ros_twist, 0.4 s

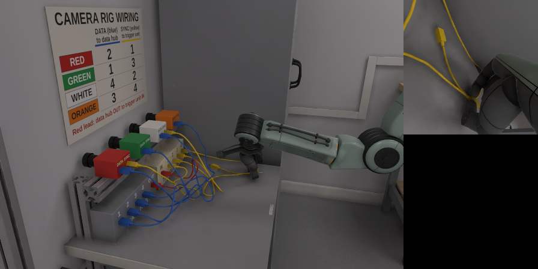R 589 79 3, -21 -24 -95, 60 -79 7, 0, tips 22 42 128, 25 68 131, 8 52 79, -14 50 71. Camera 197 963 512, 53 -77 -36, -83 -56 0

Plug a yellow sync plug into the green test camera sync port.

twist: {linear: {x: -0.005, y: 0.009, z: 0.101}, angular: {x: 0.12, y: 0.00, z: 0.24}}
gripper: {position: 0.000}
thumb: {thumb_x: 0.000, thumb_y: 0.003, thumb_z: 0.001}
index: {index_x: 0.000, index_y: 0.000, index_z: 0.000}
middle: {middle_x: 0.000, middle_y: 0.003, middle_z: -0.003}
ring: {ring_x: 0.000, ring_y: 0.002, ring_z: -0.006}
